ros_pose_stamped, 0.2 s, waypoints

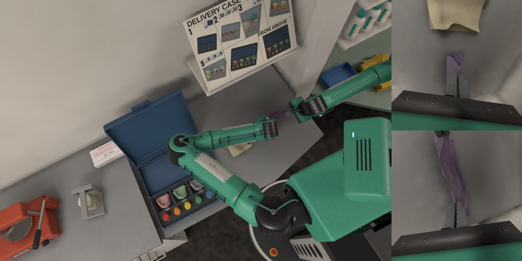R 461 -122 83, 39 17 -91, 92 0 39, 2. L 462 24 82, 39 -18 -90, 92 0 40, 2. Base. Camera 55 383 1365, 39 -5 -92, -43 -89 -14
right_pose: {position: {x: 0.4609, y: -0.1220, z: 0.0832}, orientation: {x: 0.679, y: 0.702, z: 0.202, w: 0.080}}
right_gripper: {position: 0.0022}
left_pose: {position: {x: 0.4617, y: 0.0244, z: 0.0819}, orientation: {x: 0.703, y: 0.676, z: 0.081, w: 0.203}}
left_gripper: {position: 0.0025}
base: {forward: 0.0000, left: 0.0000, turn_left: 0.000}

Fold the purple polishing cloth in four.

right_pose: {position: {x: 0.4469, y: -0.1231, z: 0.0713}, orientation: {x: 0.677, y: 0.701, z: 0.206, w: 0.084}}
right_gripper: {position: 0.0014}
left_pose: {position: {x: 0.4472, y: 0.0241, z: 0.0701}, orientation: {x: 0.704, y: 0.675, z: 0.082, w: 0.204}}
left_gripper: {position: 0.0010}
base: {forward: 0.0000, left: -0.0002, turn_left: 0.000}
